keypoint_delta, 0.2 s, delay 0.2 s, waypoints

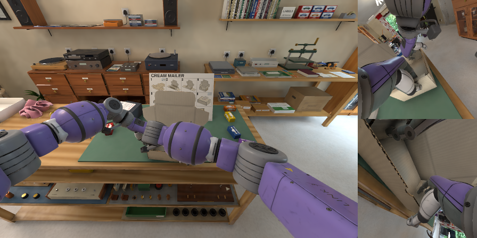R 41 480 367, 57 79 -23, 17 16 97, 50, tips 15 2 124, 18 91 126, 7 44 74, -10 41 66. L -133 467 412, 11 99 0, -99 11 0, 0, tips 15 -40 123, 16 -58 124, 6 -45 63, -10 -43 55. Base. Head 0 38. Camera 1372, 0 62 79, 100 0 0

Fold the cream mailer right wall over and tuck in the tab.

R496505506498491485504498492t500501500i496502499m500500500r500500499 L498505501499500498499500498t504468482i509540473m500500500r500501501 B500500500 E496500
